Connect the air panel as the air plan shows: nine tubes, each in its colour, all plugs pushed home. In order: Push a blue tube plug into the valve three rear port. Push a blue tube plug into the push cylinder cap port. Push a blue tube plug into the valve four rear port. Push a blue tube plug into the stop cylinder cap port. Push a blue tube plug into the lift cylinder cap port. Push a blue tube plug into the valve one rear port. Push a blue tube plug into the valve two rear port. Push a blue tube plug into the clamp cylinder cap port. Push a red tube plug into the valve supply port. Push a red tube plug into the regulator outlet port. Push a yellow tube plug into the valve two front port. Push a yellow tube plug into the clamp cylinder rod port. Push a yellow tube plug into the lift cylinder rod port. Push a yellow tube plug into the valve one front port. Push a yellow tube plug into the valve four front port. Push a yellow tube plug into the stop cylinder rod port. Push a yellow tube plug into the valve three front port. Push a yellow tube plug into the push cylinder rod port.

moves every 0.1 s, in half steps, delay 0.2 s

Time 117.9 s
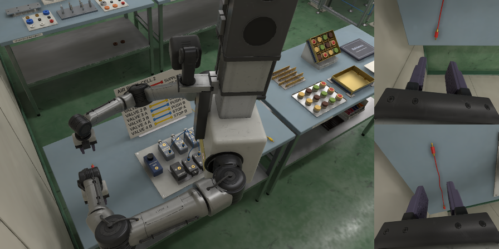C549 R399806468498600506593500536038e458767523 L424806399502600493593500536038e460729334

R487564522530498513500 L508564490468500488500
R490572523532498512500 L508570490468500488500
R491580521530500513500 L508578490470500489500e491546567
R492582517526500512500 L504582493473500491500e496552571
R495578512521500509500 L503578495480500493500
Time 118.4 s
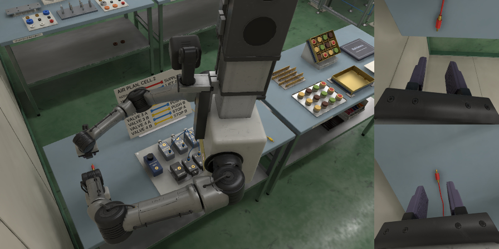C549 R396824474486593535593500537038e458770517 L426824396514592465593500537038e456738350

R496566507516500506500 L503566497484502496500
R499554502512500505500 L501554496489502497500
R500542500507500504500 L500540500493500498500
R500522500 L500522500
R500506500
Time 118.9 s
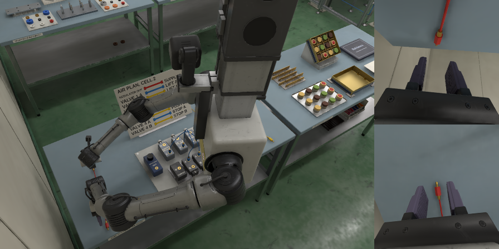C549 R395842477480584550593500537038e459776507 L427842395520584450593500536038e456752365

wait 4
L500500500
hold
hold
R498516499500500500492 L500516500500500500492
R495534497 L496532501
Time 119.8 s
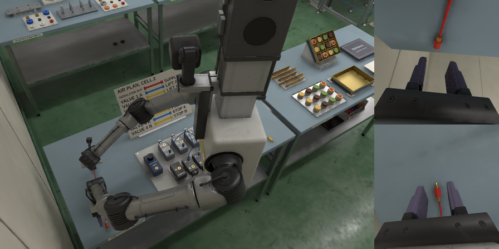C549 R395844477480584551593500537038e460777506 L427844395520584449593500536038e457755367

R499542496 L498538501
R499540496 L498536499
R498532499 L498528499
R500522500 L498520501
R500510500
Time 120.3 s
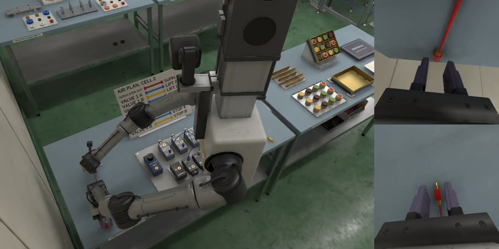C549 R394852476480584551593500537030e461779499 L426851394520584449593500537030e459761371

R500506500 L500504500
hold
R500506500500498500471 L502500499500500500470
hold
R500506500500500500500
L499500498
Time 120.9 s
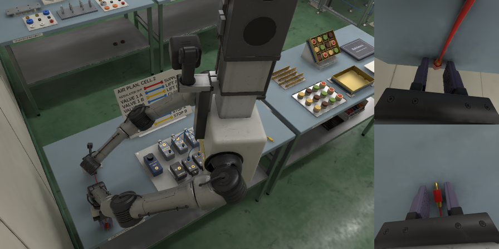C549 R394854476480584551593500537029e461780498 L426854395520584450593500536030e460763373

hold
hold
hold
L502500499
hold
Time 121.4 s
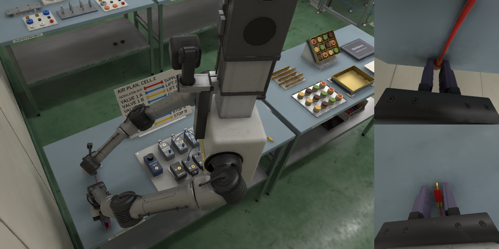C549 R393854476480584550593500537020e461780497 L426854395520584450593500537014e460763373

hold
hold
hold
R505492497486500493500 L499484504514500505500e488474470
R508476492472500489500 L496468509527500509500e484454438
R503462487468500488500 L493462512532500512500
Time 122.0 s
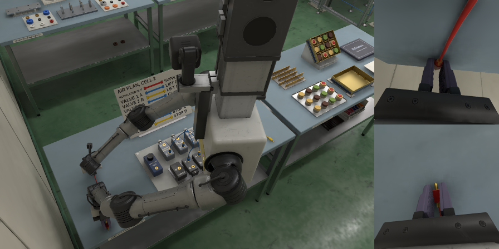C549 R393854476480585549593500537014e461780497 L426854395519585451593500536014e460763373

R504462484467500486500 L494464516535500514500
R508466483465500486500 L494466518535500514500
R508466483465502486500 L494466516534500512500
R506466484467502486500 L493468519534500512500
R507466481467500486500 L493468519534500512500
